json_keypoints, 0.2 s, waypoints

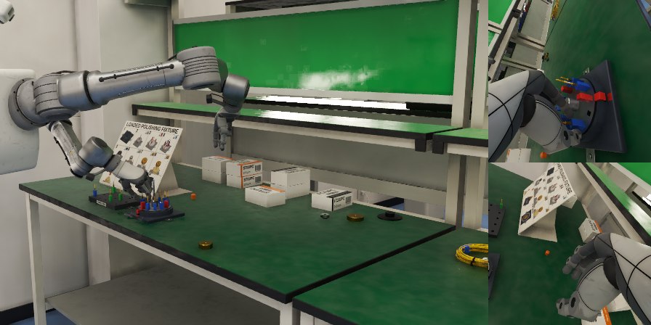R 661 -396 242, -5 8 -100, 75 66 2, 40, tips 14 23 134, 26 79 135, 7 79 135, -11 43 71. L 511 -172 57, 50 1 -87, -18 98 -9, 11, tips 15 -32 134, 17 -70 135, 7 -47 79, -11 -44 70. Base. Camera -944 -1372 515, 86 47 -18, 48 -88 0
{"right": {"points": [666.5, -405.7, 361.4, 638.6, -415.6, 241.3, 683.3, -376.0, 242.5], "thumb": [14.0, 22.7, 133.8], "index": [25.9, 78.8, 135.4], "middle": [6.8, 78.6, 134.9], "ring": [-10.7, 43.4, 71.2]}, "left": {"points": [451.2, -173.9, 160.7, 508.2, -157.2, 55.4, 513.6, -187.3, 58.0], "thumb": [15.5, -31.7, 133.9], "index": [16.8, -70.3, 135.1], "middle": [6.5, -47.2, 78.9], "ring": [-10.6, -43.5, 70.5]}, "base": [0.0, 0.0, 0.000]}

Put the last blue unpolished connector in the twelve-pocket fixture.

{"right": {"points": [666.5, -405.6, 361.4, 638.4, -415.7, 241.3, 683.4, -375.8, 242.5], "thumb": [14.2, 22.1, 133.3], "index": [26.0, 78.5, 135.0], "middle": [6.8, 78.3, 134.9], "ring": [-10.7, 43.4, 71.0]}, "left": {"points": [450.7, -174.3, 171.7, 507.8, -157.8, 66.4, 513.2, -187.6, 69.0], "thumb": [15.7, -31.8, 133.5], "index": [16.2, -70.5, 134.9], "middle": [6.2, -47.5, 79.7], "ring": [-10.6, -43.7, 70.5]}}
